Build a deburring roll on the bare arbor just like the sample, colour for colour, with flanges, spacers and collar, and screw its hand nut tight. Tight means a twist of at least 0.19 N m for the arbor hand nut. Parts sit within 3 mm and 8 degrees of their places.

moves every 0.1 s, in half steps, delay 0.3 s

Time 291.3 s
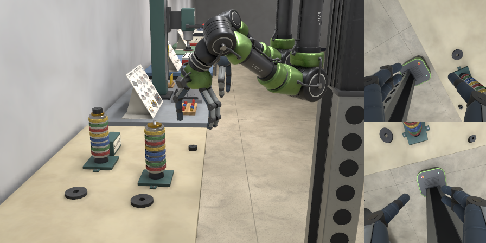C516 R534570577500600500522500597062t500460645i512539647m488539647e595555641 L509573501500600501421499561090t500554645i512447646m488447647e586555530

hold
hold
hold
hold
hold
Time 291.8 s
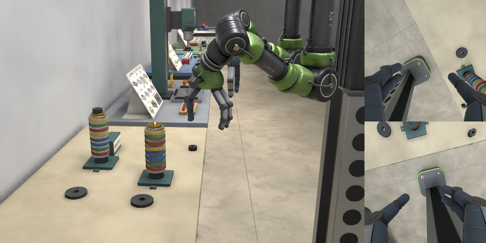C516 R539570576500600500522500597062t500460645i512539647m488539647e603555640 L513574501500600501421500561090t500554645i512447646m488447647e594555530

hold
hold
hold
R497504507
R497508513
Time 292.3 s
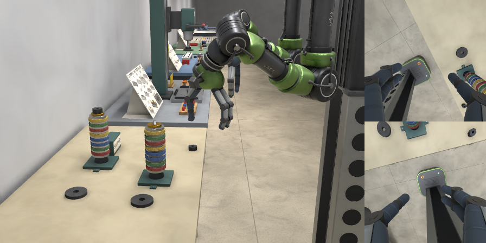C516 R540570576500600500522500597062t500460645i512539647m488539647e604555641 L514574501500600501421499561090t500554645i512447646m488447647e594555530

R496516528 L504498501
R491524541m500499500
R484536557500502500500
R477546573t500501500i500499500
R470556587
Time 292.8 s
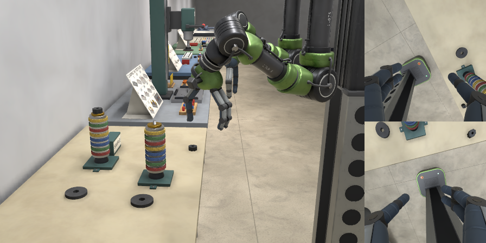C516 R538572579500600500522500597062t500460645i512539647m488539647e604555641 L514574500500600501421500561090t500554645i512447646m488447647e594555530

R468562595500502500500m500499500
R465566600
R467566600500502502500
R468568602500502502500i500499500
R468568602t500501500
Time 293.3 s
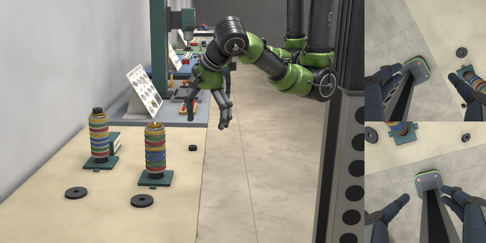C516 R533582594501600499523501597060t500461645i512538647m488538647e611554643 L514574501500600501421500561090t500554645i512447646m488447647e594555530

R466570602502502502500t500504500i500497500m500497500
R465572600502502502500t500501500i500499500m500499500
R465574598
R464576596502502500500
R462578595
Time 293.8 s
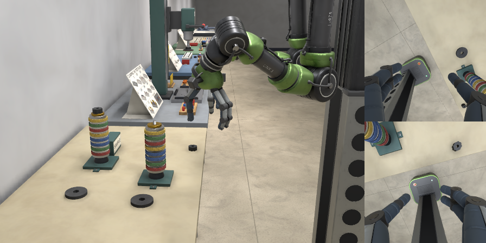C516 R525596615500600499525501597057t500463645i512537647m488537647e615554640 L514574501500600501421500561090t500554645i512447646m488447647e594555530

R463580590
R463580588500502502500
R464582588t500501500m500499500
R467582589
R466582588502502502500
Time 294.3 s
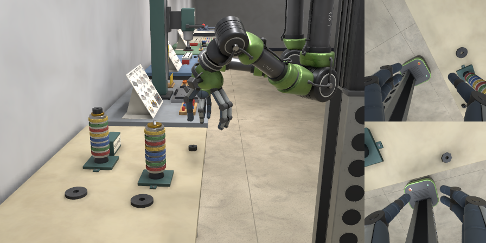C516 R517612634501600499526501597057t500462645i512537647m488537647e608555637 L514574501500600501421500561090t500554645i512447646m488447647e594555530

R469584581
R473588570
R479588554
R486586540
R491578525
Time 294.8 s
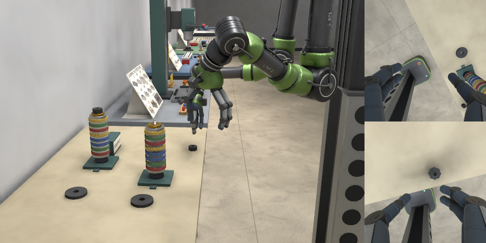C516 R510630651500600499527501596056t500463645i512537647m488536647e595555640 L514574501500600501421500561090t500554645i512447646m488447647e594555530

R495568515
R498556509
R501546504
R502534502
R502522500
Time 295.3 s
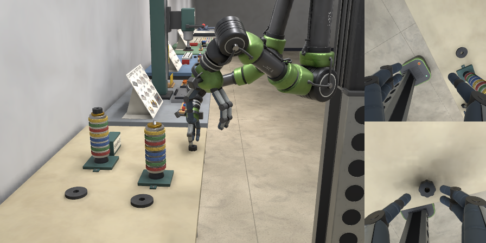C516 R507646658500600499527501596056t500463645i512537647m488536647e585553645 L514574501500600500421500561090t500554645i512447646m488447647e594555530

hold
hold
hold
hold
hold
